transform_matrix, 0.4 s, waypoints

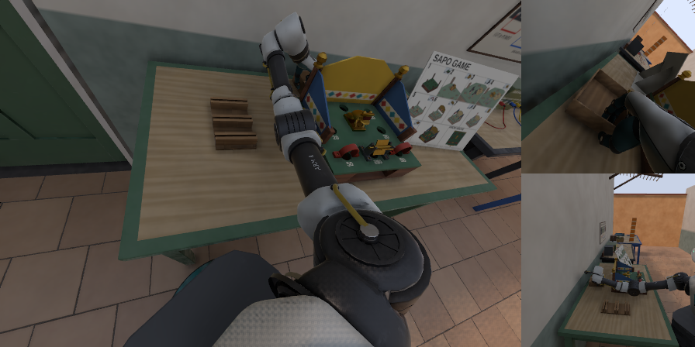R 493 -718 36, -7 -15 -99, -44 -88 17, 22, tips 15 28 124, 24 64 125, 6 65 125, -10 40 66, -21 39 60. Base. Head -46 46. Camera 196 -63 408, 23 -50 -84, -68 -70 22
matrix: 0.894 -0.441 -0.075 0.493 -0.447 -0.881 -0.152 -0.718 0.001 0.170 -0.986 0.036; gripper: 0.022; thumb: 0.015 0.028 0.124; index: 0.024 0.064 0.125; middle: 0.006 0.065 0.125; ring: -0.010 0.040 0.066; little: -0.021 0.039 0.060
base: 0.000 0.000 0.000
head: -0.800 0.801

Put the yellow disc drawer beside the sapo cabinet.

matrix: 0.894 -0.441 -0.075 0.494 -0.447 -0.881 -0.152 -0.718 0.001 0.169 -0.986 0.036; gripper: 0.009; thumb: 0.015 0.033 0.124; index: 0.024 0.055 0.126; middle: 0.006 0.058 0.125; ring: -0.010 0.040 0.067
base: 0.000 0.000 0.001
